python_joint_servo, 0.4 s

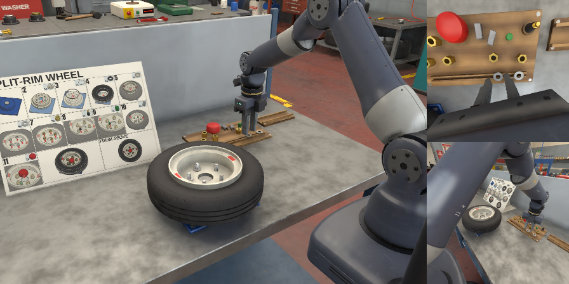R joints 3 54 67 0 59 -16, 610 -30 44, 0 0 -100, 22 -98 0, 29. Torso joints 530. Base. Camera -202 661 573, 73 -49 -48, -55 -83 2
arm.servo_j([0.056, 0.937, 1.167, 0.002, 1.036, -0.277])
arm.gripper.move(0.029)
torso.move(0.530)
base.move(0.000, 0.000, 0.000)

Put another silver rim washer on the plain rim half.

arm.servo_j([0.058, 0.964, 1.167, 0.003, 1.009, -0.279])
